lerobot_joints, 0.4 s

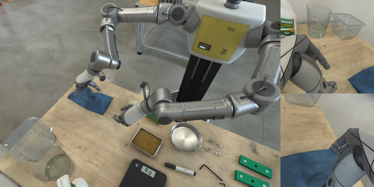R joints 35 82 -48 112 43 -78 95, 606 -538 60, 1 0 -100, 66 -75 0, 74, tips 9 -10 133, 16 112 134, 7 47 80, -11 43 71. L joints 87 14 -80 60 -100 28 -106, 662 -295 115, -19 -68 -71, -98 21 5, 17, tips 15 -28 134, 17 -74 135, 7 -47 80, -11 -44 72. Torso joints 738. Camera 948 -49 759, -54 -26 -80, -44 90 1
{"right_j1.pos": 35.1, "right_j2.pos": 82.5, "right_j3.pos": -47.6, "right_j4.pos": 112.4, "right_j5.pos": 42.9, "right_j6.pos": -78.0, "right_j7.pos": 94.6, "right_grip.pos": 71, "right_thumb_x.pos": 8.8, "right_thumb_y.pos": -10.0, "right_thumb_z.pos": 132.9, "right_index_x.pos": 16.1, "right_index_y.pos": 112.5, "right_index_z.pos": 134.1, "right_middle_x.pos": 7.0, "right_middle_y.pos": 47.1, "right_middle_z.pos": 80.5, "right_ring_x.pos": -10.7, "right_ring_y.pos": 43.1, "right_ring_z.pos": 71.2, "left_j1.pos": 86.9, "left_j2.pos": 13.7, "left_j3.pos": -80.4, "left_j4.pos": 60.0, "left_j5.pos": -99.7, "left_j6.pos": 28.5, "left_j7.pos": -106.3, "left_grip.pos": 16, "left_thumb_x.pos": 14.8, "left_thumb_y.pos": -27.6, "left_thumb_z.pos": 134.0, "left_index_x.pos": 16.6, "left_index_y.pos": -73.6, "left_index_z.pos": 135.0, "left_middle_x.pos": 7.1, "left_middle_y.pos": -47.3, "left_middle_z.pos": 79.7, "left_ring_x.pos": -10.7, "left_ring_y.pos": -43.5, "left_ring_z.pos": 71.5, "t1.pos": 738.3}

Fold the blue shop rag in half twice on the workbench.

{"right_j1.pos": 38.2, "right_j2.pos": 76.8, "right_j3.pos": -49.8, "right_j4.pos": 109.0, "right_j5.pos": 42.1, "right_j6.pos": -89.3, "right_j7.pos": 105.7, "right_grip.pos": 71, "right_thumb_x.pos": 8.3, "right_thumb_y.pos": -10.0, "right_thumb_z.pos": 132.9, "right_index_x.pos": 16.1, "right_index_y.pos": 112.6, "right_index_z.pos": 134.2, "right_middle_x.pos": 7.0, "right_middle_y.pos": 47.1, "right_middle_z.pos": 79.8, "right_ring_x.pos": -10.7, "right_ring_y.pos": 43.1, "right_ring_z.pos": 71.3, "left_j1.pos": 87.0, "left_j2.pos": 13.7, "left_j3.pos": -80.4, "left_j4.pos": 60.1, "left_j5.pos": -99.6, "left_j6.pos": 28.6, "left_j7.pos": -106.3, "left_grip.pos": 16, "left_thumb_x.pos": 14.7, "left_thumb_y.pos": -27.2, "left_thumb_z.pos": 134.0, "left_index_x.pos": 16.5, "left_index_y.pos": -73.7, "left_index_z.pos": 135.0, "left_middle_x.pos": 7.0, "left_middle_y.pos": -47.2, "left_middle_z.pos": 79.8, "left_ring_x.pos": -10.7, "left_ring_y.pos": -43.3, "left_ring_z.pos": 71.8, "t1.pos": 736.9}
